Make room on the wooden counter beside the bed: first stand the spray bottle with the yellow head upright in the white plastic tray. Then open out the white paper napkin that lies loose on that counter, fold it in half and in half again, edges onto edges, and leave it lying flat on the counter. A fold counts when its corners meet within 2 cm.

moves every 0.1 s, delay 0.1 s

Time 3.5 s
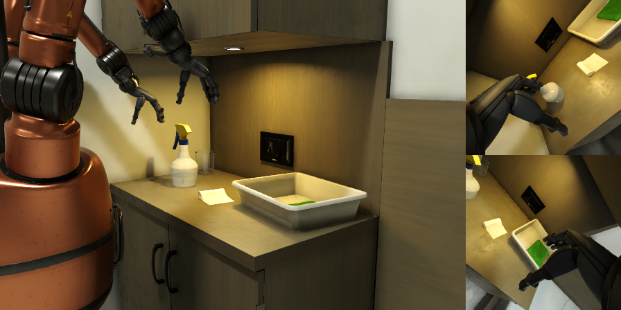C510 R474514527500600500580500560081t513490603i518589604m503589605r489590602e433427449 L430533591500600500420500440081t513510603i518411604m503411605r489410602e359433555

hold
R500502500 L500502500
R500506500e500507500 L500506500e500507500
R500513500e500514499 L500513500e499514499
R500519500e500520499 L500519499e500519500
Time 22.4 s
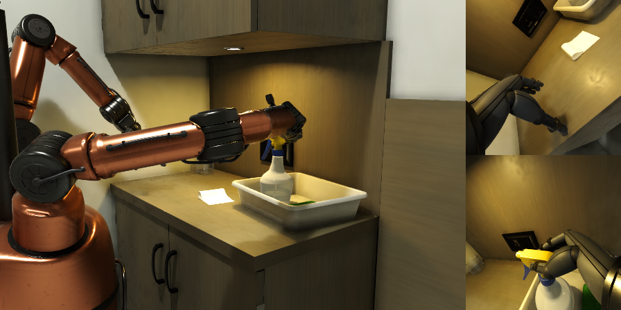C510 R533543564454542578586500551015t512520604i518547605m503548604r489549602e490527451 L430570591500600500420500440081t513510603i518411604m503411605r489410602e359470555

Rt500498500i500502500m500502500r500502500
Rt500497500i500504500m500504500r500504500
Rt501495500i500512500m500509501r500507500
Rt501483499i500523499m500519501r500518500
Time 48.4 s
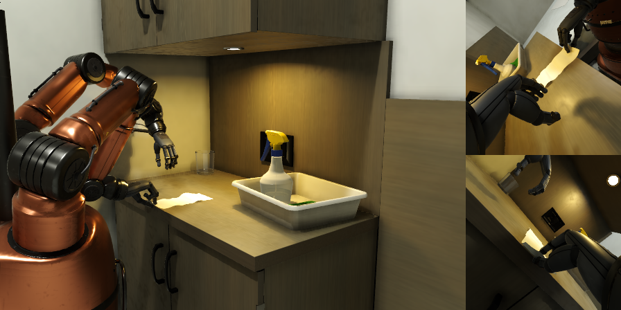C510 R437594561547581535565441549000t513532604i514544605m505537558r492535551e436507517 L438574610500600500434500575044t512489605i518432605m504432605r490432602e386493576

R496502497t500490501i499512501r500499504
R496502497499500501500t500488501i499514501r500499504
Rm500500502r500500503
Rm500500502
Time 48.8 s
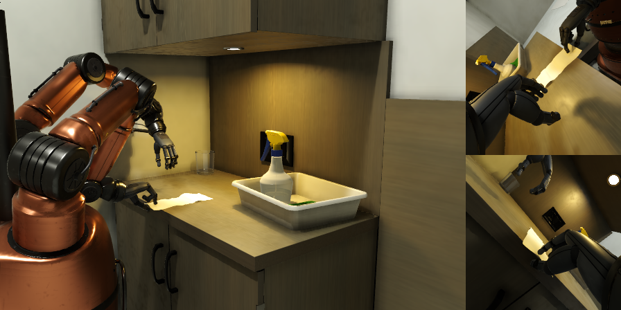C510 R436595560546582535565442549010t513524605i513555605m505537559r492534554e435508517 L438574610500600500434500575044t512489605i518432605m504432605r490432602e386493576

hold
Rm500500502
hold
Rt500502500i500498500
R499502500499500501500
R498503500499500502500t500505500i500495500
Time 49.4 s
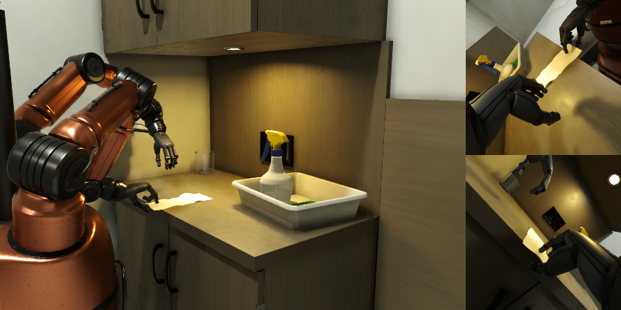C510 R436595560546582535565443549014t513521605i513558606m505537562r492534555e436508517 L438574610500600500434500575044t512489605i518432605m504432605r490432602e386493576

R500501500498500503500t500506499i500494499m500500499r500500499
R501499501497500503500t499506500i500494500m499500500r500499500
R502498502497500504500t500505499i500496499m500500499r500500499
R503497502497500504500t500504499i500495499m500500498r500500498
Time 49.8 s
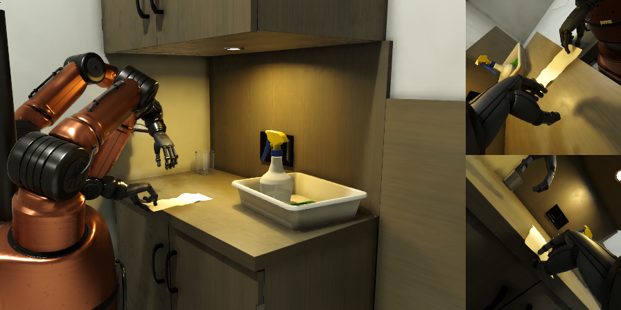C510 R435596560542585532568447551005t513527605i513553606m505536562r492534555e437507516 L438574610500600500434500575044t512489605i518432605m504432605r490432602e386493576

R503497501497500504500t500505499i500495499
R503497501497500505500m500500497r500500498
R502497501497500505500r500500498
R501498500497500504500t500502499i500498499m500500498
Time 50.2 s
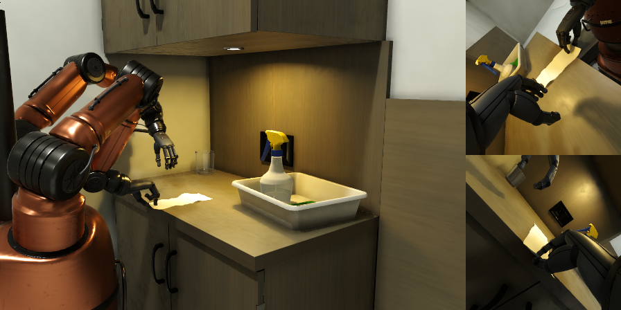C510 R437595561536589528571454553000t513532604i513548605m505537559r492534553e440504513 L438574610500600500434500575044t512489605i518432605m504432605r490432602e386493576

R500499500
R500499500499500501500i500498500r500501499
R500497500499500501500t500501500m500500499
R502493501499500502500
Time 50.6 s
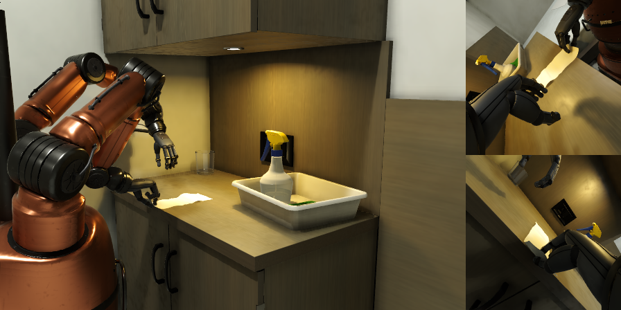C510 R437594561533591525573458555000t513533603i514546604m505537558r492534551e442502511 L438574610500600500434500575044t512489605i518432605m504432605r490432602e386493576

R506486504497500504500
R509480507494500507500t500501500
R513476508492500511500i500499499
R516475511490500513500
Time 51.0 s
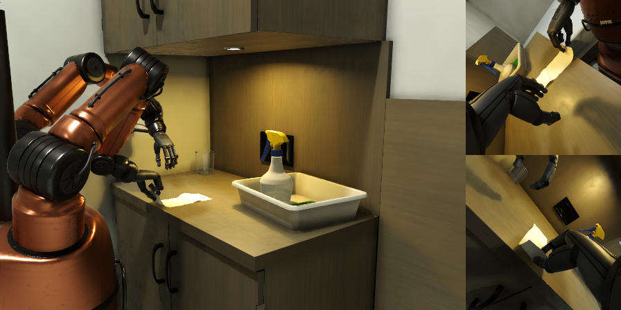C510 R439588563526595519576468557000t513533603i514546605m505537557r492535551e445497506 L438574610500600500434500575044t512489605i518432605m504432605r490432602e386493576

R518476513489500514500t500501500
R519477516489500515500
R521480517489500515500
R523484518489500515500
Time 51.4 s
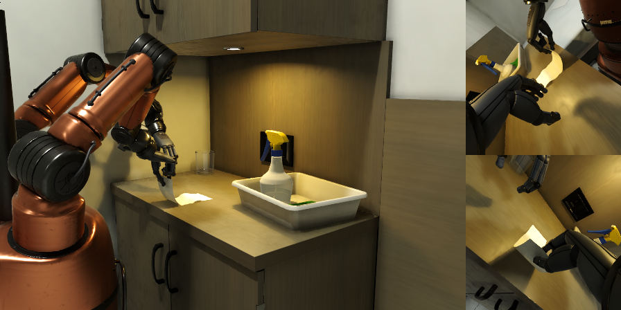C510 R447578569505600503580494560000t513533604i514546604m505537557r492535551e452490495 L438574610500600500434500575044t512489605i518432605m504432605r490432602e386493576

R525489519490499515500
R526495519490499515500
R526503519489500514500
R525511518489500513500e513539520
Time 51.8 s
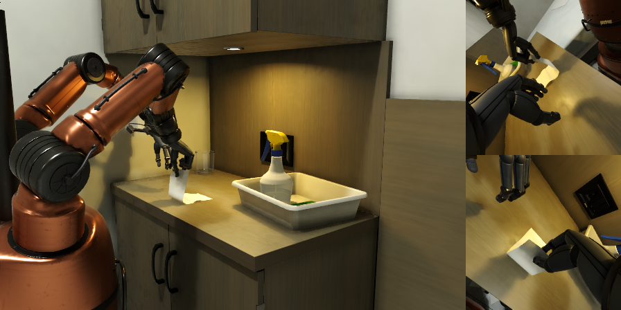C510 R457574577483598488578521559000t513533604i514545604m505537557r492535551e459495494 L438574610500600500434500575044t512489605i518432605m504432605r490432602e386493576

R524517516491499512500
R522520514494500509500
R518521513496500506500
R515522512497500504500
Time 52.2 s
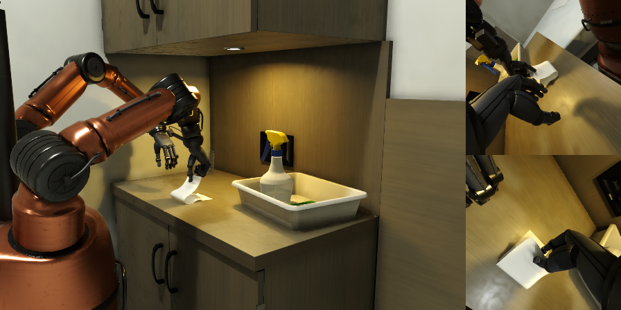C510 R466582583467591476573541555000t513533604i514545604m505537557r492535551e462512503 L438574610500600500434500575044t512489605i518432605m504432605r490432602e386492576

R512520509
R508516506i500499500
R504508503
hold
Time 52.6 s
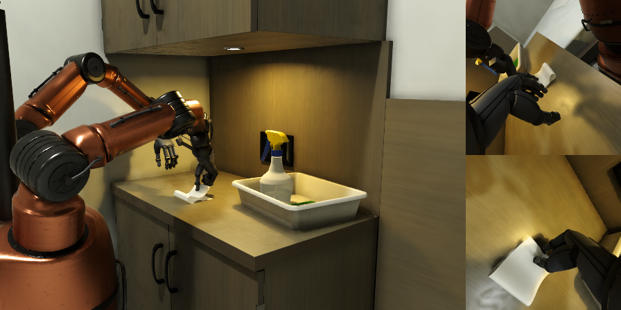C510 R471590587465590474572544554000t513533604i514545604m505537557r492535551e461522509 L438574610500600500434500575044t512489605i518432605m504432605r490432602e386492576

hold
hold
hold
hold
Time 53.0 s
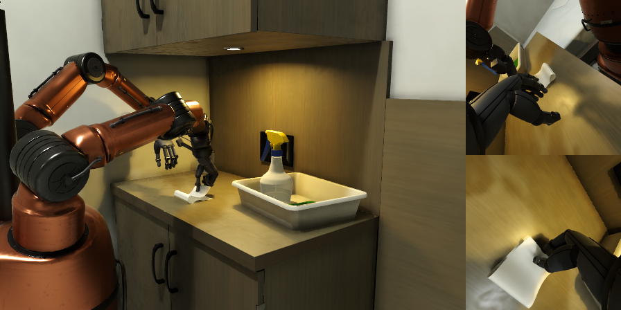C510 R471590587465590474572544554000t513533604i514545604m505537557r492535551e460523509 L438574610500600500434500575044t512489605i518432605m504432605r490432602e386492576

hold
hold
hold
hold
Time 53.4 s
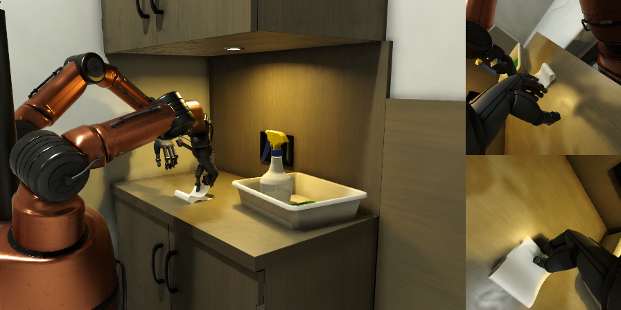C510 R471590587465590474572544554000t513533604i514545604m505537557r492535551e460523509 L438574610500600500434500575044t512489605i518432605m504432605r490432602e386492576

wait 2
R500501500
R501502501
R503501502t500499500i500502500m500500501r500499501
R504498503501500498500t500494501i499506501m500500502r500499503
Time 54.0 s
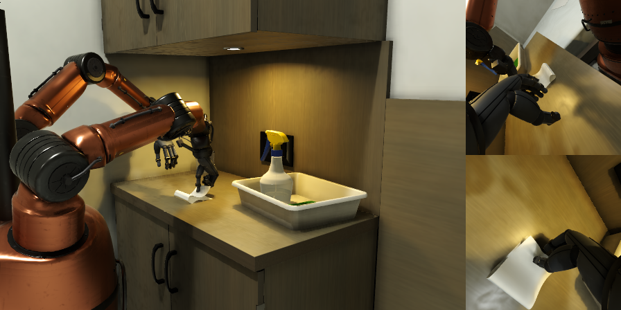C510 R471590587465590474572544554000t513533604i514545604m505537557r492535551e460523509 L438574610500600500434500575044t512489605i518432605m504432605r490432602e386492576

R504496503502500497500t500481501i499518501m500501503r500499504
R504492503503500496500i499518501m500501503r500500504
R502482501504500494500t500486500m500500502r500500502
R499472498506500492500
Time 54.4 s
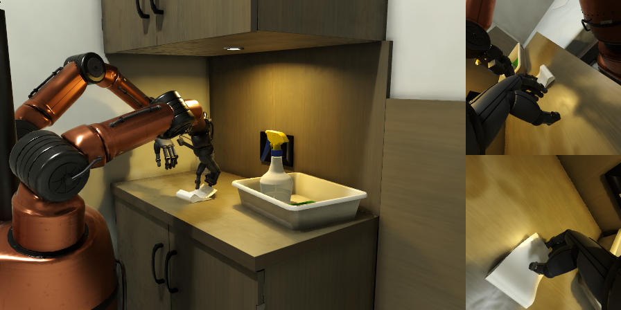C510 R473588589470592477574538555019t513518605i513562606m505537560r492534555e460522509 L438574610500600500434500575044t512489605i518432605m504432605r490432602e386492576

R495470486507500491500m500499502e509462475
R492474472507500491500
R489483462507500491500
R487490456506500491500 L502500497
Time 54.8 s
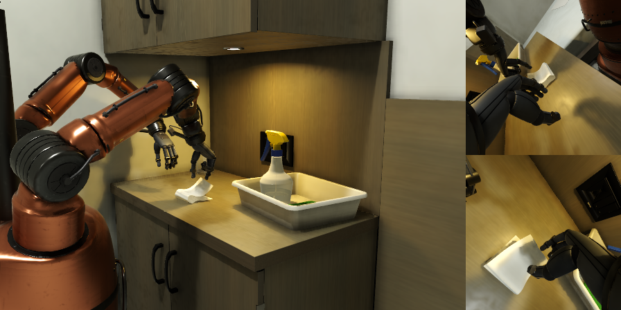C510 R471576581483598487578522558024t513514604i513565605m505536562r492534555e463507499 L438574610500600500434500575044t512489605i518432605m504432605r490432602e386492576

R485494454506500492500 L509502484500501500500
R485495454505500493500e495468465 L518504470499502500500
R486495453505500493500 L524505463499503500500
R486495454506500492500 L524506463499503501500
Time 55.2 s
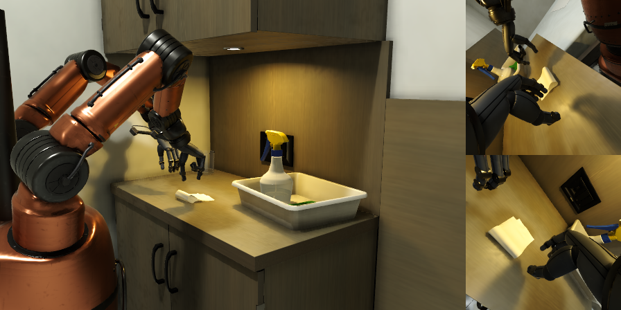C510 R466574562495600496580506560024t513514604i513565605m505536562r492534555e462489483 L443575601500600499435501576044t512489605i518432605m504432605r490432602e388491574

R486495454506500492500 L522506463499503501500
R488496457505500493500 L521505463499503500500
R493498473503500495500 L522504463499503500500
L522505466499502500500
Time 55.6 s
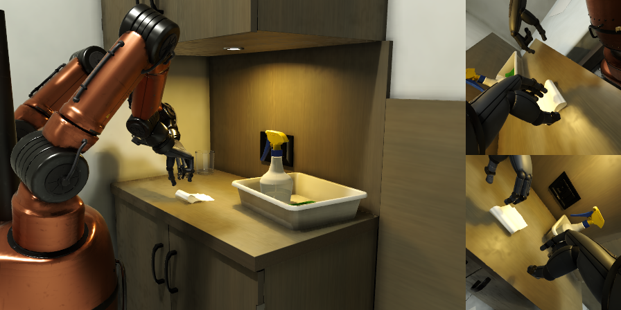C510 R461572543506600505580492560024t513514604i513565605m505536563r492534555e457478470 L453578585499600497439501579044t512489605i518432605m504432605r490432602e393489568

L514504480499501500500
hold
L500499499
hold
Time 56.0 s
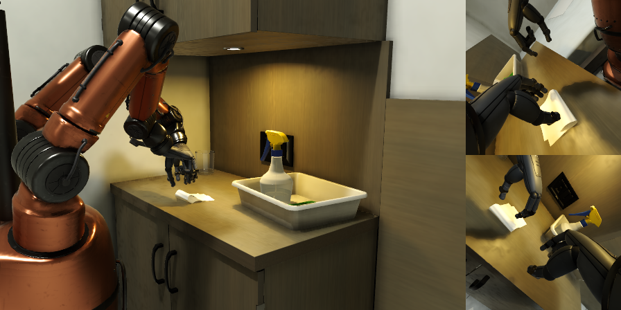C510 R461572543507600505580491560024t513514604i513565605m505536563r492534555e456478469 L458579578498600496440502580044t512489605i518432605m504432605r490432602e397489565

hold
hold
L514506504507500500500
L528512506515499501500e527505482
L534514506518499501500e533506474
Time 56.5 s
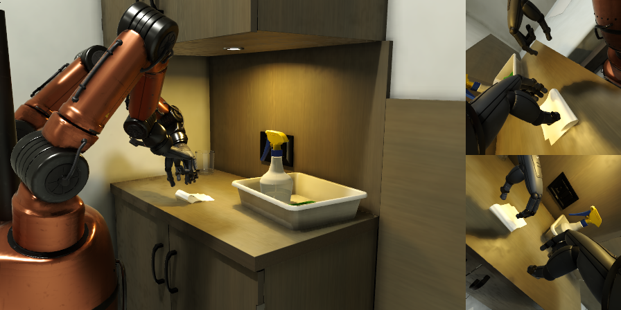C510 R461572543507600505580491560024t513514604i513565605m505536563r492534555e456478469 L460580579499600500440499580044t512489605i518432605m504432605r490432602e398489565

L534513505518499500500e532507473
L528514505516499500500e528509476
L521515504513499500500
L512516502508500500500
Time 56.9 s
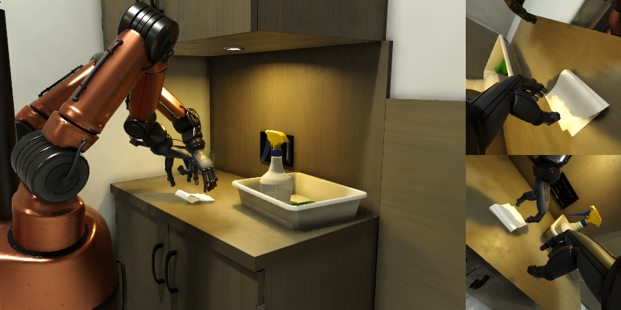C510 R461572543507600505580491560024t513514604i513565605m505536563r492534555e456477469 L474586582497597525439478576044t512489605i518432605m504432605r490432602e412493554

L505516500
L501510500
L499503501
L496503503
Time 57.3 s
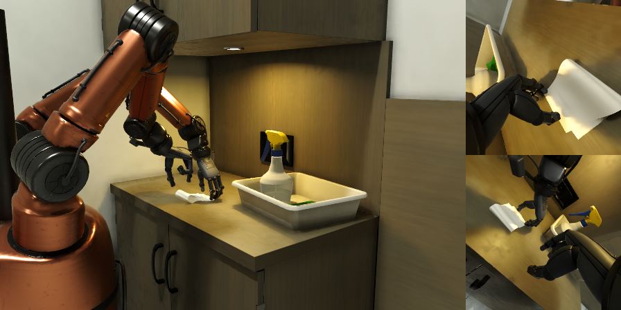C510 R461572543507600505580491560024t513514604i513565605m505536563r492534555e456477469 L477591583497595532439473574044t512489605i518433605m504432605r490432602e416496552

L494503506
L493503507
L492503508
hold
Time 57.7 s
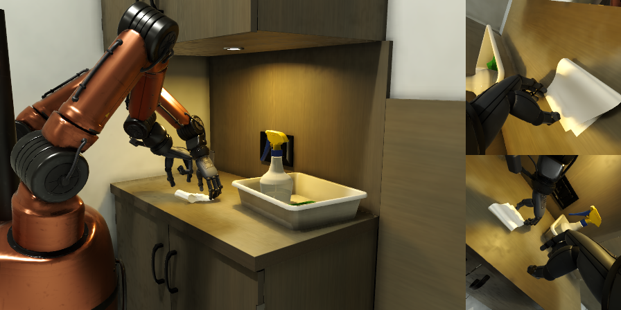C510 R461572543507600505580491560024t513514604i513565605m505536563r492534555e456477469 L476591584498595532439474574045t512489605i517431605m504432605r490432602e415496553

L496501503
L497492501
L496482499i501502500
L490479496497500498500i500501500
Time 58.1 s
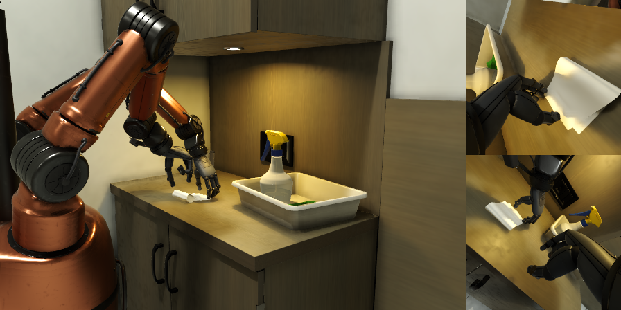C510 R461572543507600505580491560024t513514604i513565605m505536563r492534555e456477469 L475590585497595532439473574044t512489605i517432605m504432605r490432602e414495554

L483483493493501496500
L477489492490502495500
L473493490488502494500
L472494488487502493500
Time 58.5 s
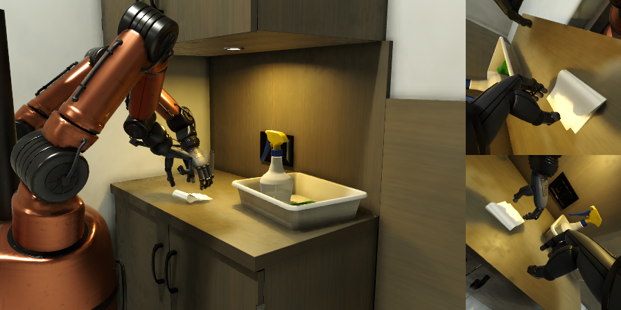C510 R461572543507600505580491560024t513514604i513565605m505536563r492534555e456477469 L468583582502597523439483577044t512489605i517433605m504432605r490432602e406488556

L474495488488502493500
L484497493492502495500
hold
hold
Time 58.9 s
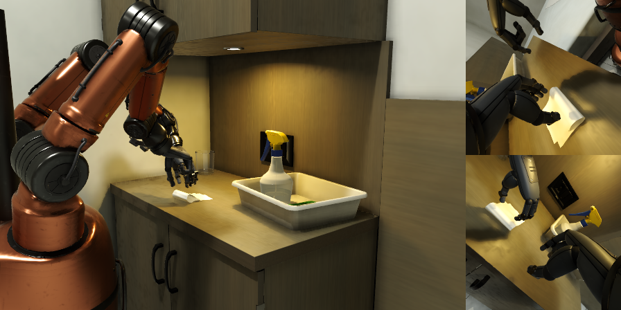C510 R461572543507600505580491560024t513514604i513565605m505536563r492534555e456477469 L459581578513599508440502580044t512489605i517433605m504432605r490432602e396485562

L500500499
L500501500500499500500
L503508503500495501500
L505515505500490501500
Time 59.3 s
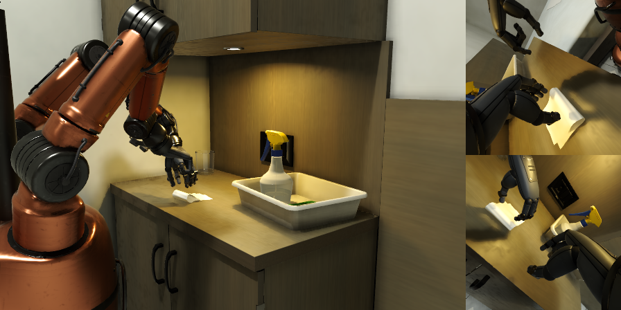C510 R461572543507600505580491560024t513514604i513565605m505536563r492534555e456477469 L459582578513599507440502580044t512489605i517433605m504432605r490432602e396485562

L506516505501490500500
L504514503501493500500e502507506
L501512501500497500500
L499510499500499500500
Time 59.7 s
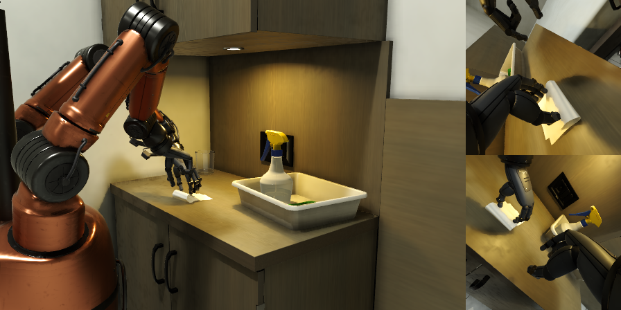C510 R461572543507600505580491560024t513514604i513565605m505536563r492534555e456477469 L461588579511599509430501572044t512489605i517433605m504432605r490432602e398488564

L497506497500498500500
L494502497500496500500
L492501497500495500500
L493501497500494500500
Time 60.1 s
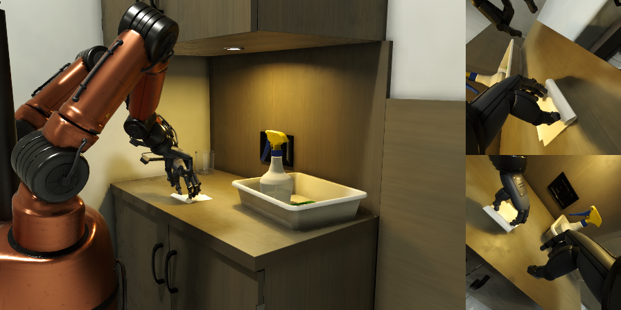C510 R461572543507600505580491560024t513514604i513565605m505536563r492534555e456477469 L459591579510599509428501569044t512489605i517433605m504432605r490432602e398489565

L494500496500494500500
L494500496500495500500
L496500497
hold
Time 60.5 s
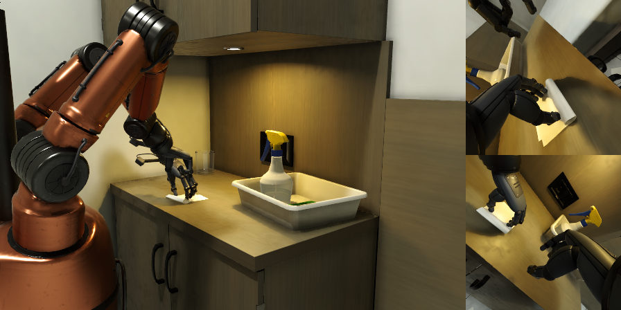C510 R461572543507600505580491560024t513514604i513565605m505536563r492534555e456477469 L457592577509599510422501563044t512489605i517433605m504432605r490432602e395487565

hold
hold
hold
L500483501
L499468503
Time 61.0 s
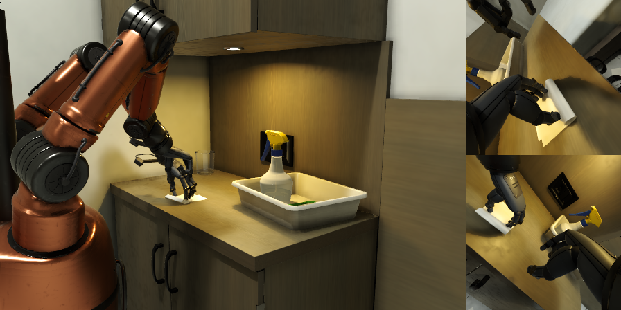C510 R461572543507600505580491560024t513514604i513565605m505536563r492534555e456477469 L456591577509599510422501562044t512489605i517433605m504432605r490432602e395486565

L492468513499498501500
L484477526497497502500
L479484536496496503500
R500500503499500501500 L477489540496496503500
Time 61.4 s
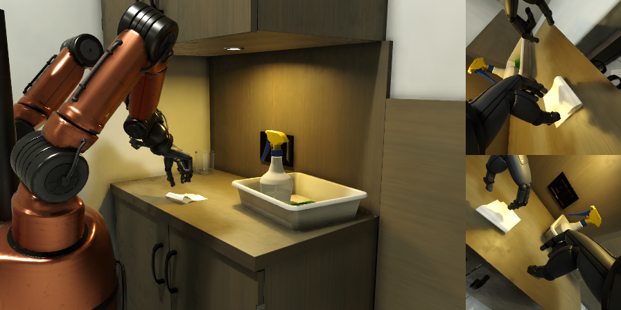C510 R461572543507600505580491560024t513514604i513565605m505536563r492534555e456477469 L452579585507599508420501560044t512489605i517433605m504432605r490432602e390481561

R498504518498497502500 L475490541497496503500
R496509535496494504500 L475490541497496503500
R496512543495492505500 L476490541496495503500
R496511544495492505500 L478492538496496503500
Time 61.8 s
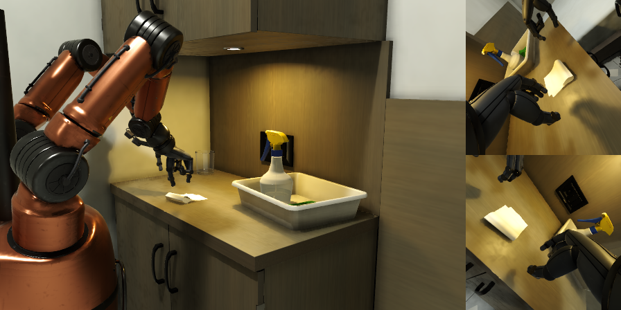C510 R460574553503600501576497565024t513514604i513565605m505536563r492534555e458481475 L441574602503600503416501555044t512489605i517433605m504432605r490432602e387483566

R495510544495492505500 L486495523498497502500
R494509544495493505500i500499500e505528531 L495498507500499501500
R494508544496493505500 L499499500
R495508544496492505500
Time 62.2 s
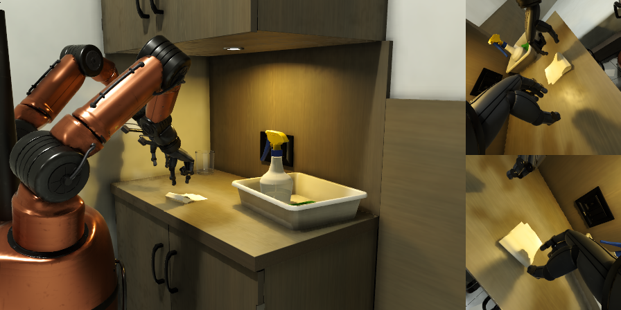C510 R457579572495600493568509573024t513514604i513565605m505536563r492534555e460492489 L436573611500600500414500552044t512489605i517433605m504432605r490432602e387486570

R494509545496492505500
R494510543496493504500
R497507527497495502500
R499502509499498501500
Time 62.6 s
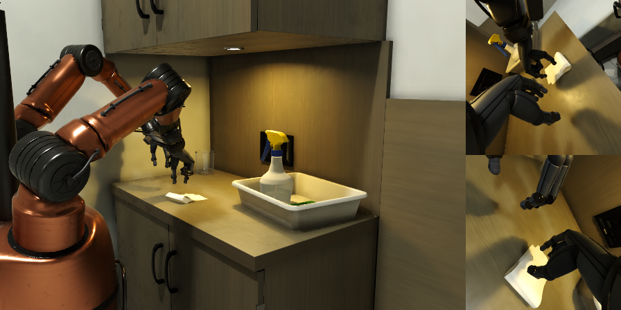C510 R454583590489598485559518579024t513514604i513564605m505536563r492534555e458506503 L436573611500600500414500552044t512489605i517433605m504432605r490432602e387486569

hold
hold
R500507499502499499500t500498500i500503500
R500515498502498499500t500496500i500505500
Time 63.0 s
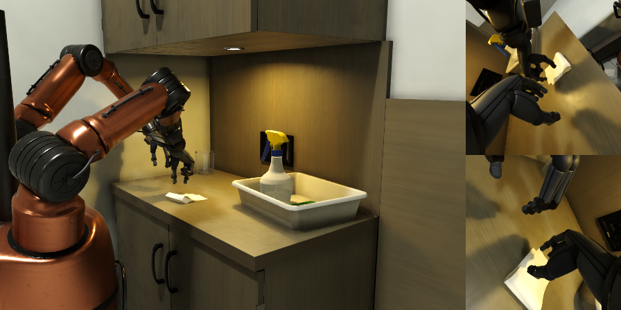C510 R454584591489598485558518579024t513514604i513564605m505536563r492534555e458508505 L436573611500600500414500552044t512489605i517433605m504432605r490432602e387486569

R500518497502498499500i500504500
R501517498501498499500
R500514499e504508501
R500511500
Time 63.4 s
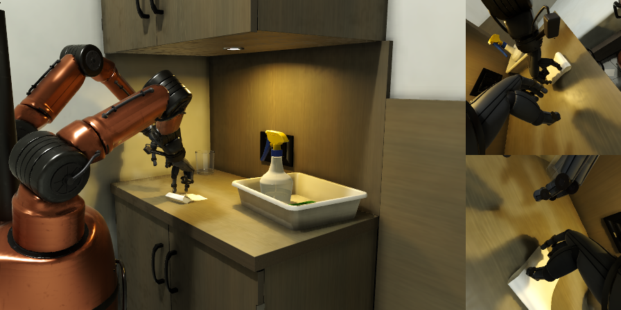C510 R455591590491599487556516582029t513510604i513568605m505536563r492534555e458510505 L436573611500600500414500552044t512489605i517433605m504432605r490432602e387486569

R500506500501500500500
R499503499t500496500i500505500
R498503497501501499500i500507500
R498503496501502499500t500496500i500508500
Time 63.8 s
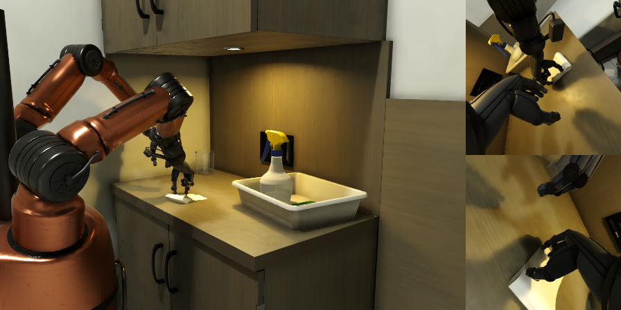C510 R455592590492599489556514582031t513509604i513568605m505536563r492534555e459512505 L436573610500600500414500552044t512489605i517433605m504432605r490432602e387486570

R498503496500502499500t500495500i500511500
R498503496500502499500i500511500
R497503495500502500500t500494500i500514499
R498503496500502500500i500513498
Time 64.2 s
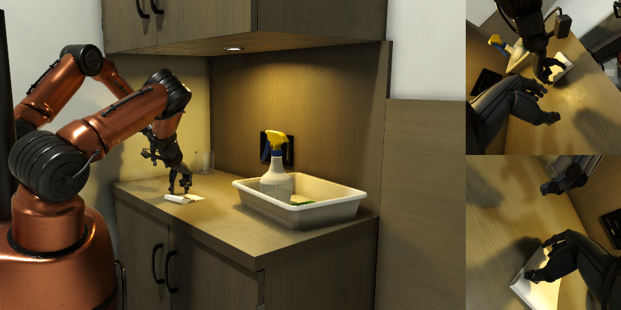C510 R453592589493599491558511580039t512504605i513575606m505536563r492534555e458509505 L436573610500600500414500552044t512489605i517433605m504432605r490432602e387486570

R499503497i500511498
R500502499
Ri501502500
Rt500501500i501498501
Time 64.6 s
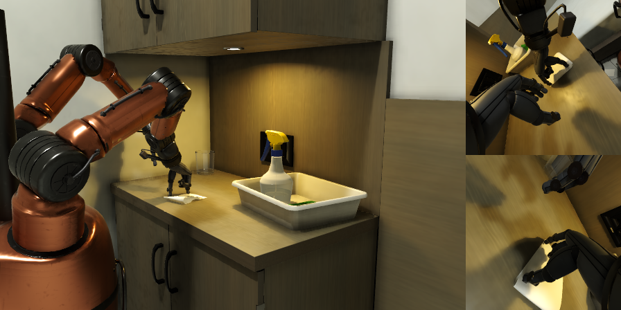C510 R453593588494599491559511580049t512500604i512587604m505536563r492534555e458508505 L436573611500600500414500552044t512489605i517433605m504432605r490432602e387486570

Rt500505500i500491502m500500498r500500499
R500501500i500491502m500500497r500500498
R501502501500499500500i500491502
R501502501t500503500i500492501m500500497r500500498
R501502501499499500500i501493501r500500498
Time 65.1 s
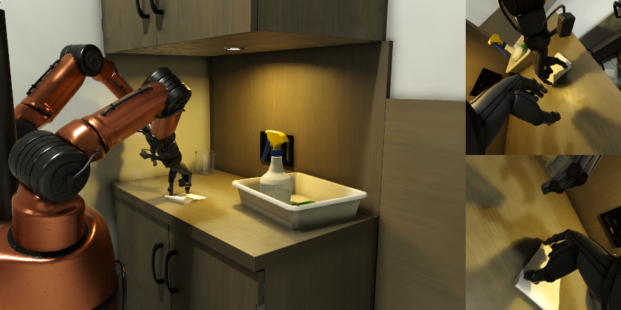C510 R453593589494599492559510580042t513504604i512582605m505536560r492534554e458509505 L436573611500600500414500552044t512489605i517433605m504432605r490432602e387486570

R501502501499499501500t500502500
R501502501499499501500t500502500i501495500m500500499r500501498
hold
Rt500502500i501496500
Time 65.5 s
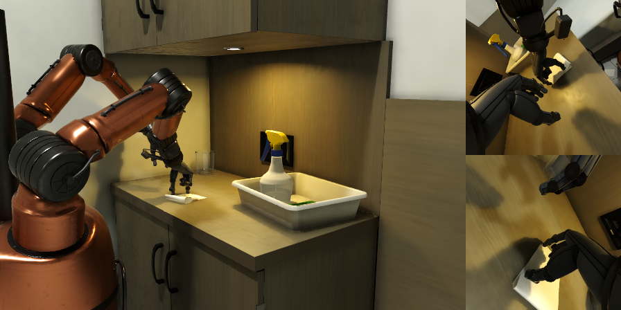C510 R454593589494599492558510581038t513506604i512577606m505536558r492534552e458509505 L436573610500600500414500552044t512489605i517433605m504432605r490432602e387486570

Rt500502500i500495500
Rt500503500
Ri500495500
Rt501503500i501495500
R499496499t500503500i501495500
R499483499t500502500
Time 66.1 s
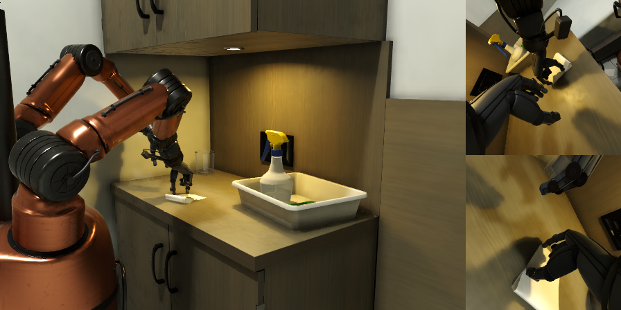C510 R454593589494599492558510581032t513511604i512573605m505536558r492535551e458509505 L436573611500600500414500552044t512489605i517433605m504432605r490432602e387486570

R500472495500501500500r500500501
R501471484501503499500t500498500m500500502r500499502
R502477471502505498500m500500504r500499504
R504484460503507496500t500497500m500500505r500499504e503470471
